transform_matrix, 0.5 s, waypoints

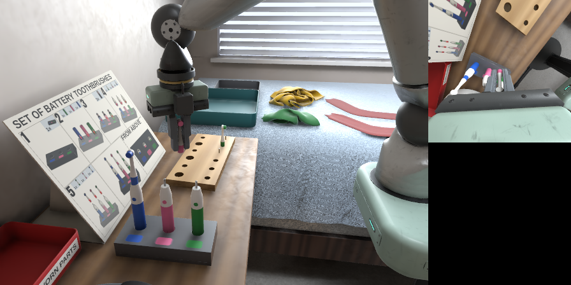R 551 138 191, 0 0 -100, -83 -55 0, 13. Base. Camera 386 698 467, 15 -89 -43, -99 -16 -1
matrix: 0.553 -0.833 0.002 0.551 -0.833 -0.553 -0.005 0.138 0.005 0.001 -1.000 0.191; gripper: 0.013
base: 0.000 0.000 0.000

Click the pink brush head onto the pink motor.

matrix: 0.106 -0.994 0.000 0.562 -0.994 -0.106 -0.003 0.214 0.003 0.001 -1.000 0.190; gripper: 0.000
